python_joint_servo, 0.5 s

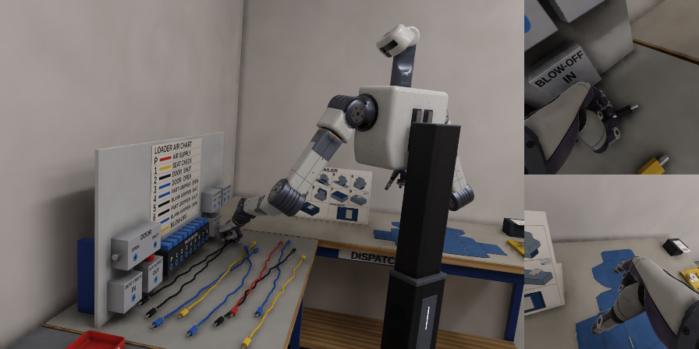R joints -16 23 18 130 -5 -93 83, 391 -460 228, 36 4 -93, 10 -99 0, 72, tips 15 -12 123, 15 105 124, 6 43 74, -10 40 66, -22 39 60. L joints 5 33 -21 77 16 -36 54, 536 351 -4, 12 -24 -96, -89 -45 0, 0, tips 17 -35 106, 19 -52 108, 7 -45 65, -10 -41 58, -22 -41 53. Torso joints 937. Base. Camera -927 1199 574, 82 -55 -16, -54 -84 7
right.servo_j([-0.272, 0.402, 0.321, 2.263, -0.094, -1.624, 1.450])
right.gripper.move(0.072)
right.move_thumb(0.015, -0.012, 0.123)
right.move_index(0.015, 0.105, 0.124)
right.move_middle(0.006, 0.043, 0.074)
right.move_ring(-0.010, 0.040, 0.066)
right.move_little(-0.022, 0.039, 0.060)
left.servo_j([0.090, 0.579, -0.368, 1.340, 0.274, -0.621, 0.944])
left.gripper.move(0.000)
left.move_thumb(0.017, -0.035, 0.106)
left.move_index(0.019, -0.052, 0.108)
left.move_middle(0.007, -0.045, 0.065)
left.move_ring(-0.010, -0.041, 0.058)
left.move_little(-0.022, -0.041, 0.053)
torso.move(0.937)
base.move(0.000, 0.000, 0.000)

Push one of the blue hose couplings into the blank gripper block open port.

right.servo_j([-0.270, 0.403, 0.322, 2.263, -0.092, -1.625, 1.449])
right.move_index(0.015, 0.106, 0.124)
left.servo_j([0.098, 0.533, -0.369, 1.430, 0.195, -0.730, 0.997])
left.move_thumb(0.017, -0.039, 0.105)
left.move_index(0.019, -0.048, 0.106)
left.move_middle(0.007, -0.044, 0.067)
left.move_ring(-0.010, -0.042, 0.059)
left.move_little(-0.021, -0.040, 0.054)
